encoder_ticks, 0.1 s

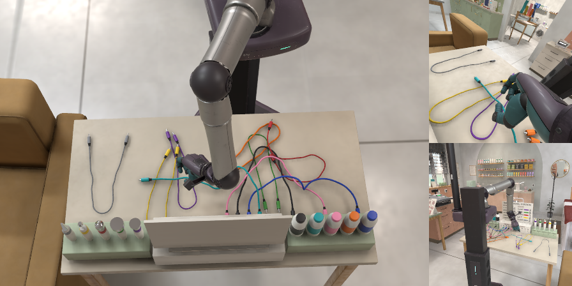R joints 31 79 12 85 117 -63 18, 373 -285 886, 2 -36 -93, -96 -27 8, 13, tips 17 28 107, 17 67 108, 6 43 74, -10 41 66, -21 40 59. Torso joints 914. Base. Camera 1097 -319 2581, -44 8 -90, 22 98 -1
2405,2950,2185,3015,3381,1327,2252,13,17,28,107,17,67,108,6,43,74,-10,41,66,-21,40,59,914,0,0,2048

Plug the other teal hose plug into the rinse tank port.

2501,2999,2177,2912,3453,1306,2244,13,17,27,107,18,67,108,6,43,74,-10,41,65,-21,40,59,914,0,0,2048
